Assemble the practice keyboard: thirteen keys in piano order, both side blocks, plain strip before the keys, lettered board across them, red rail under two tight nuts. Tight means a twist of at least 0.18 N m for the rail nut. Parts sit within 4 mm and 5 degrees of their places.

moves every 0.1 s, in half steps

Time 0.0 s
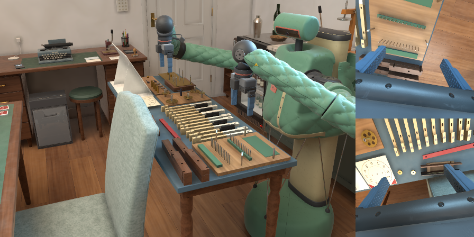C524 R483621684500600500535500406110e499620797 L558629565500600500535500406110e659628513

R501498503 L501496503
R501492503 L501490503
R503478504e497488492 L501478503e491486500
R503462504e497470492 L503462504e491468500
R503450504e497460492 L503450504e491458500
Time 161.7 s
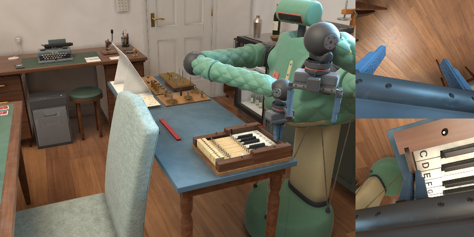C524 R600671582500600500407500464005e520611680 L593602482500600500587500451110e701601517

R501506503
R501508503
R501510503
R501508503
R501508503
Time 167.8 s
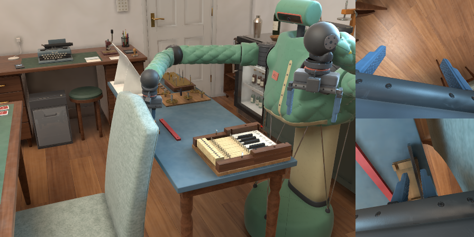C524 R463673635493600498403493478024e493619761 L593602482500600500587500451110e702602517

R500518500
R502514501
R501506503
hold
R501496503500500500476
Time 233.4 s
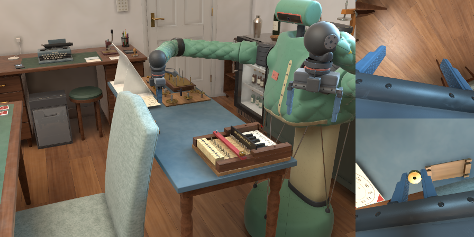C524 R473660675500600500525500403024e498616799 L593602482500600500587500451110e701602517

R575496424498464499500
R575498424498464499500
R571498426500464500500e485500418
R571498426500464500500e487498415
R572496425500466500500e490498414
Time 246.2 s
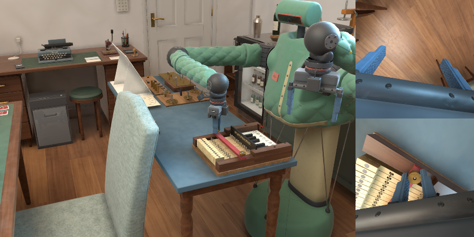C524 R539669602500600500548500588023e499613722 L593602482500600500587500451110e701603517

R502496501500530500512
R501496503500462500500
R501496503500420500500
R501496503498402499500
R503496504498396499500
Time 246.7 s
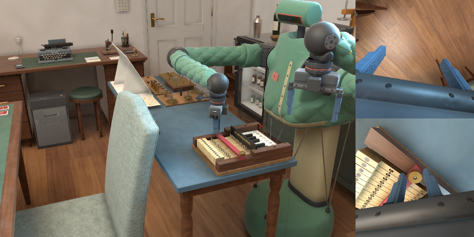C524 R539669602500600500518500598035e499614722 L593602482500600500587500451110e701603517

R503498504500394500500
R501498503499394502500
R501498503499396502500
R501496503500394500500
R501496503500396500500
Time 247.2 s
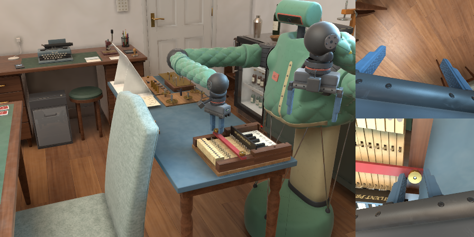C524 R539669602500600500434500575035e498616722 L593602482500600500587500451110e701603517

R501498503500396500500
R501498503500394500500
R501496503500392500500e502506492
R501496503500394500500
R501496503500394500500
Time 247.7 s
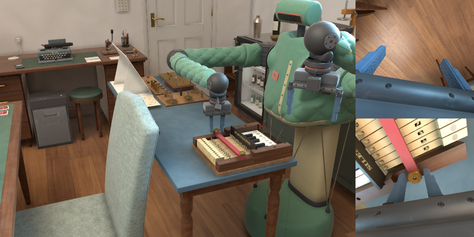C524 R539669602500600500403500475035e498617722 L593602482500600500587500451110e701602517

R501500503500396500500
R502496501500396500500
R502496501500394500500
R501496503500396500500
R503498504500394500500
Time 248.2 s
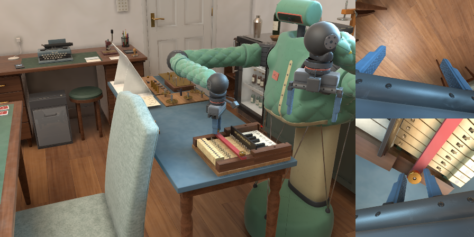C524 R539669602500600500469500405035e498618722 L593602482500600500587500451110e701602517

R503496504500396500500
R501496503500394500500
R499496502500396500500
R501498503500394500500
R501498503500392500500
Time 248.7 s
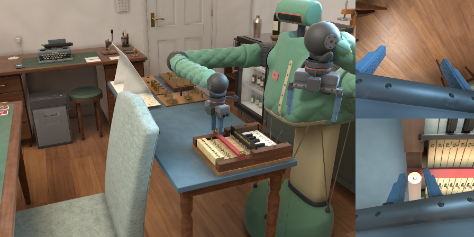C524 R539669602500600500563500422035e498619722 L593602482500600500587500451110e701602517

R501498503500394500500
R501496503500394500500
R501496503500402500465
R501498503499434502500
R501498503499472502500
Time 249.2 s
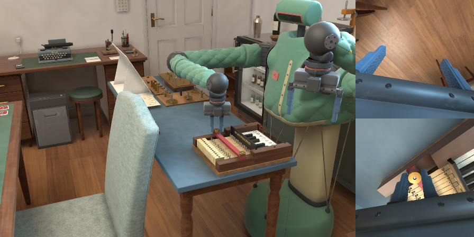C524 R539669602500600500600500499025e498620722 L593602482500600500587500451110e701602517

hold
hold
hold
hold
R504498502501544498500
R504498502501588498500
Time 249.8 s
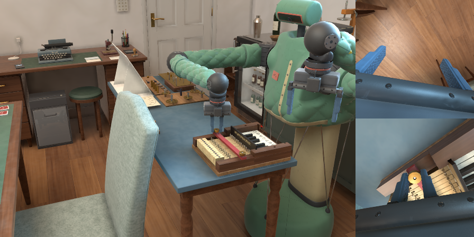C524 R539669602500600500599500489025e498620722 L593602482500600500587500451110e701602517

R504498502500602500500
R503498504500602500500
R503498504500604500500e504500488
R503498504500602500500
R504498502500604500500
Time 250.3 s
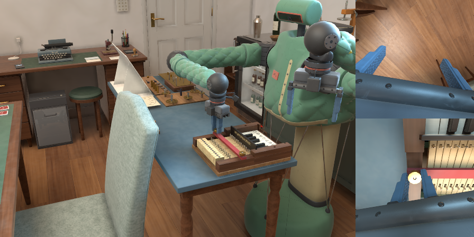C524 R539669602500600500548500412025e498618722 L593602482500600500587500451110e702602517

R504498502500606500500
R504498502500602500500
R504498502500602500500
R504498502500604500500e505498491
R504498502500606500500 Le489496499
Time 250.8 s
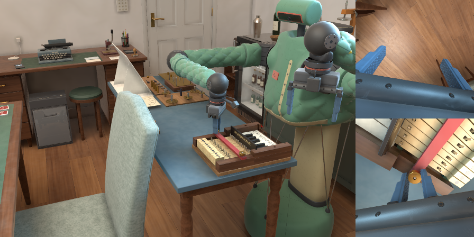C524 R539669602500600500453500412025e498617722 L593602482500600500587500451110e701602517

R504498502500604500500
R504498502500604500500
R504498502500602500500
R504498502500604500500
R504498502499602502500
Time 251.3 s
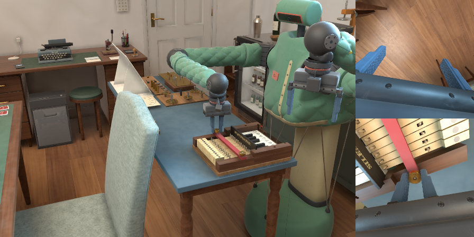C524 R539669602500600501400500490024e499615722 L593602482500600500587500451110e701602517

R504498502499606502500
R504498502500602500500
R504498502500602500500
R504498502500604500500
R504498502500604500500
